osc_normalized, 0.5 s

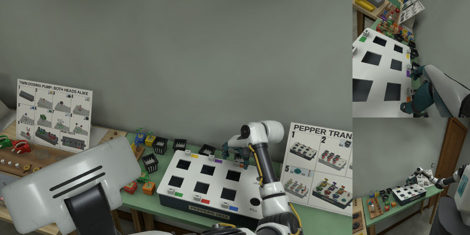R 520 -396 133, 0 0 -100, 80 59 0, 71, tips 15 4 125, 23 90 125, 6 90 125, -10 41 66, -22 39 60. Base. Camera -237 -86 997, 77 -10 -63, -17 -98 -6

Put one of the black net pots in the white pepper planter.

[0.000, 0.002, 0.001, 0.000, 0.000, 0.000, -0.49, 0.000, 0.000, 0.000, 0.000, 0.000, 0.000, 0.000, 0.000, 0.000, 0.000, 0.000, 0.000, 0.000, 0.000, 0.000, -0.136, -0.524, 0.183]
